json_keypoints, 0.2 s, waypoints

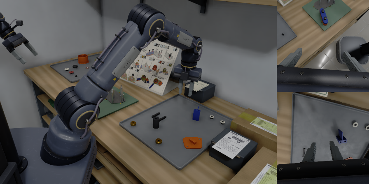R 388 -597 120, 0 1 -100, -49 -87 0, 36. L 538 172 225, -2 -57 -82, -100 4 0, 110. Base. Camera -522 -411 607, 88 3 -47, 3 -100 0
{"right": {"points": [388.8, -597.5, 239.8, 402.0, -572.4, 119.9, 374.7, -621.0, 119.7]}, "left": {"points": [540.4, 240.5, 323.4, 473.0, 174.0, 225.2, 602.9, 169.4, 225.2]}, "base": [0.0, 0.0, 0.000]}

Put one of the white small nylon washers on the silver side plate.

{"right": {"points": [373.3, -643.8, 238.7, 387.5, -620.2, 118.6, 358.1, -667.6, 118.8]}, "left": {"points": [540.5, 240.2, 323.4, 473.0, 173.8, 225.1, 603.0, 169.1, 225.1]}, "base": [0.0, 0.0, 0.001]}
